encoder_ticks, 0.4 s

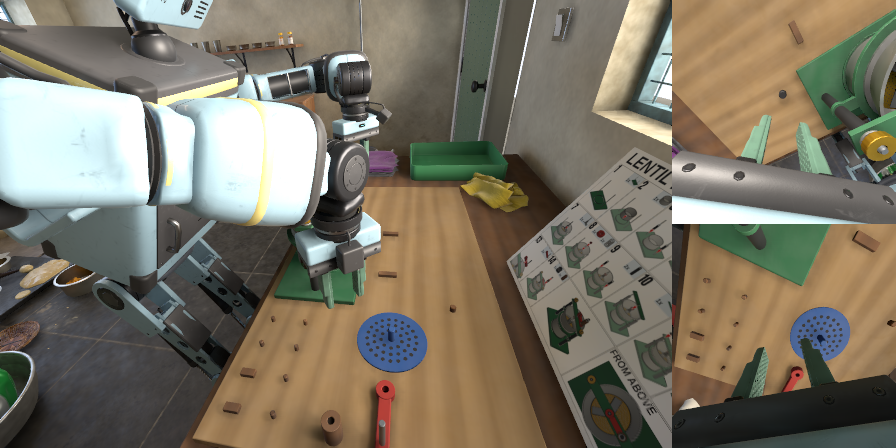R joints 138 42 -124 111 -79 68 115, 470 -219 925, 0 0 -100, 80 60 0, 42. L joints 119 47 -89 117 -85 92 -154, 438 196 978, -1 0 -100, -70 -72 1, 33. Torso joints 421. Base. Camera 555 -554 1265, -21 83 -52, 98 20 -9
3624,2528,639,3309,1149,2821,3352,42,3400,2582,1039,3380,1075,3100,297,33,421,0,0,2048

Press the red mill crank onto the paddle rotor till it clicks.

3531,2554,623,3158,1120,2786,3251,42,3294,2578,970,3371,941,3001,337,33,423,0,0,2048
